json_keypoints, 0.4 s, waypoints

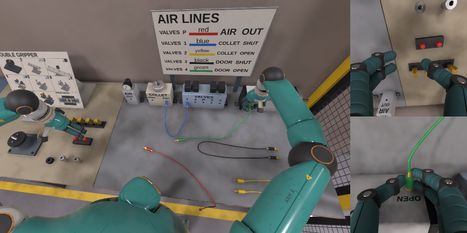R 595 -412 54, 14 1 -99, -3 100 1, 6, tips 0 -11 144, 12 11 146, -12 12 146. L 348 320 156, 8 -1 -100, 16 99 0, 40, tips 0 29 145, 12 -28 147, -12 -28 146. Base. Camera 106 -171 732, 51 14 -85, 13 -99 -8
{"right": {"points": [577.5, -413.3, 173.2, 595.0, -424.7, 54.3, 594.1, -399.2, 54.5], "thumb": [0.0, -11.3, 144.4], "index": [11.5, 10.7, 146.3], "middle": [-11.5, 11.9, 146.1]}, "left": {"points": [338.8, 321.5, 275.6, 353.2, 349.7, 156.1, 343.4, 290.7, 156.0], "thumb": [0.0, 29.0, 145.2], "index": [11.5, -27.9, 146.6], "middle": [-11.5, -27.9, 146.5]}, "base": [0.0, 0.0, 0.000]}

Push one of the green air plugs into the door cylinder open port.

{"right": {"points": [581.8, -412.8, 174.1, 600.3, -421.3, 55.4, 599.6, -401.3, 55.5], "thumb": [0.0, 12.1, 131.7], "index": [11.5, -8.7, 136.9], "middle": [-11.5, -7.1, 137.0]}, "left": {"points": [340.3, 321.5, 275.1, 354.5, 349.6, 155.6, 344.7, 290.7, 155.4], "thumb": [0.0, 29.1, 145.2], "index": [11.5, -28.4, 146.5], "middle": [-11.5, -27.6, 146.4]}, "base": [0.0, -0.1, 0.000]}
